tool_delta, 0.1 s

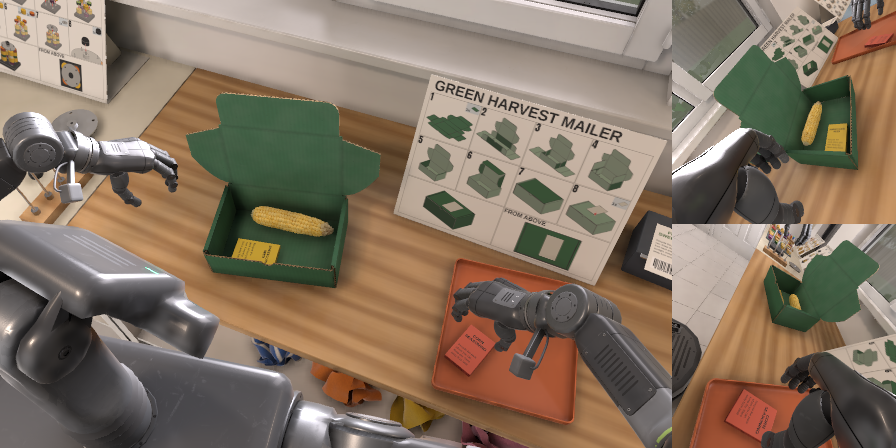R 216 866 371, -2 100 2, -72 -2 69, 64, tips 15 7 125, 20 87 125, 4 86 125, -12 87 122, -27 86 110. L -352 775 603, 8 100 5, -87 9 -48, 50, tips 15 -14 124, 21 -80 126, 4 -79 125, -13 -80 121, -28 -82 110. Base. Camera 1728, -2 83 56, 100 3 0

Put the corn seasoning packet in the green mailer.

R500499523500500500501t500499500i500500500m500500500r500500500l499503499 L500499500500500500501t500500500m500500500l500500500 B500500500
